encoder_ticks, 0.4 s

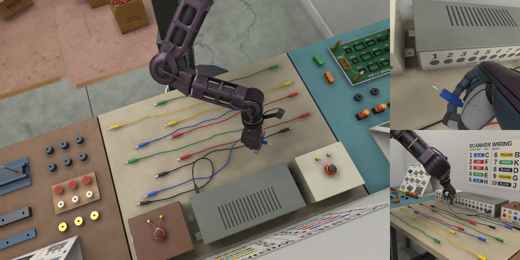R joints -41 33 35 111 25 -72 104, 226 -489 75, 40 21 -89, -25 -91 -32, 2, tips 15 28 90, 15 48 92, 5 37 57, -8 35 51, -18 34 46. Torso joints 789. Base. Camera 64 -792 965, -7 35 -93, 100 6 -5
1583,2425,2448,3309,2338,1227,3226,2,15,28,90,15,48,92,5,37,57,-8,35,51,-18,34,46,789,0,0,2048

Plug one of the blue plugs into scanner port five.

1529,2435,2496,3286,2433,1229,3334,0,15,30,90,16,46,91,5,37,56,-8,35,51,-18,34,46,789,0,0,2048
